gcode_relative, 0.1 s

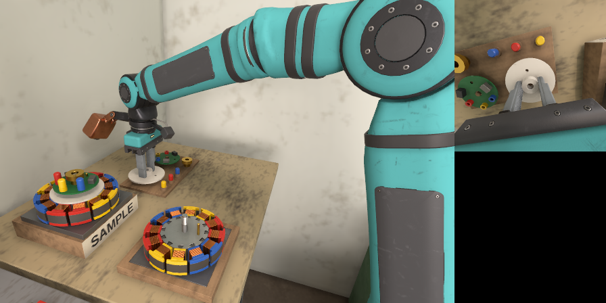R 751 -66 36, 0 0 -100, -29 96 0, 31. Base. Camera 215 364 408, 49 -77 -42, -83 -56 6

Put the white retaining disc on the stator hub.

G91 G1 X0.1 Y0.0 Z6.9 A0.0 B0.0 C0.0 S0.4
